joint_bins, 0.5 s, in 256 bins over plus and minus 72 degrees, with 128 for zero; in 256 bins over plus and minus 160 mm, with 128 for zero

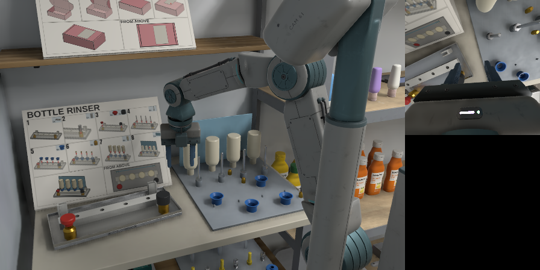R joints -14 17 13 97 -9 62 44, 521 199 128, 12 -2 -99, -23 -97 -1, 56. Torso joints 328. Base. Camera -456 497 633, 87 -33 -38, -35 -94 0

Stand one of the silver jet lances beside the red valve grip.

143 129 127 124 130 124 90 129 128 128 128 128
